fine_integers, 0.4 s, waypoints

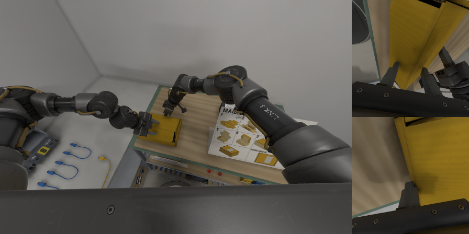R 587 61 80, -6 40 -92, -96 24 17, 0. L 446 102 160, 24 -49 -83, 89 -22 39, 52. Base. Head -1 54. Camera 122 -1 713, 58 -1 -81, -2 -100 0
58733,6062,7996,-17472,23140,5340,0,44552,10210,16024,20864,14887,-1243,5177,0,0,0,-199,9508

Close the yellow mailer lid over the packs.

58748,6154,7973,-17444,23085,5484,0,45026,10126,15843,20505,14318,-494,4877,1,0,-7,-195,9508
